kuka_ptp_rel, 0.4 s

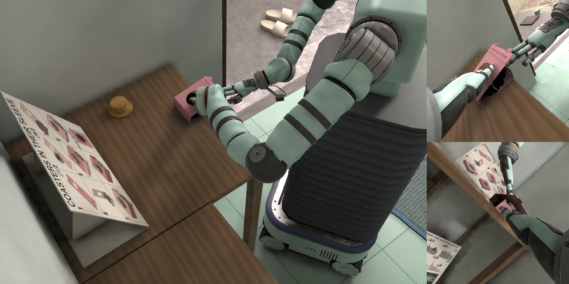R joints 38 19 -85 84 -31 -50 111, 399 81 758, 42 32 -85, 68 51 53, 25, tips 47 87 63, 22 120 81, 3 128 86. L joints 31 58 -50 104 73 -55 25, 424 213 821, -15 -2 -99, -79 61 10, 25, tips 45 -88 63, 22 -121 81, 3 -130 83. Torso joints 301. Base. Camera 63 1025 1906, 23 -55 -80, -93 -37 -2

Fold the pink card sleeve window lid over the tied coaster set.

R: PTP_REL {A1 0.34, A2 -0.63, A3 0.23, A4 -0.75, A5 0.27, A6 0.29, A7 -0.25}
R: GRIP(24.6)
L: PTP_REL {A1 -4.36, A2 -0.75, A3 1.72, A4 2.03, A5 -11.02, A6 4.77, A7 0.77}
L: GRIP(22.5)
L: SET_thumb({thumb_x 3.1, thumb_y 1.2, thumb_z -0.7})
L: SET_middle({middle_x 0.5, middle_y 0.9, middle_z 1.4})
